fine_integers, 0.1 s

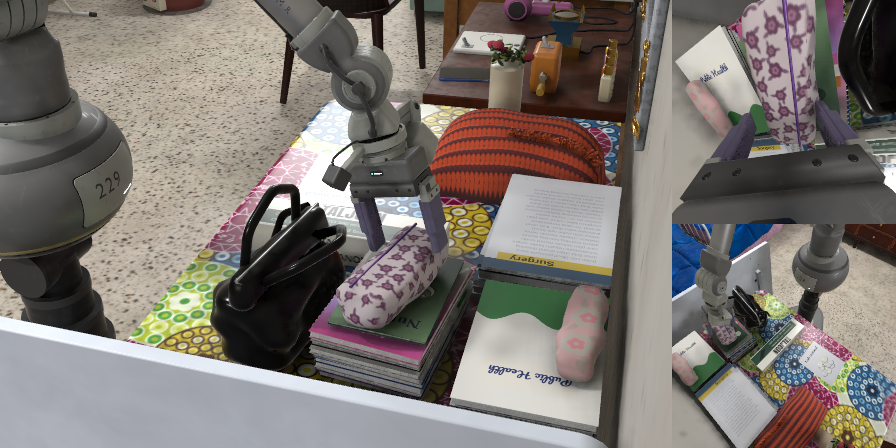R 661 -82 174, 27 -5 -96, -94 20 -27, 84. Camera 886 -980 769, -29 80 -52, 95 32 -4
66123,-8212,17374,-18531,22918,-3122,8388

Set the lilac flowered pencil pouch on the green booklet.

66189,-5425,22071,-18548,22922,-3131,9388
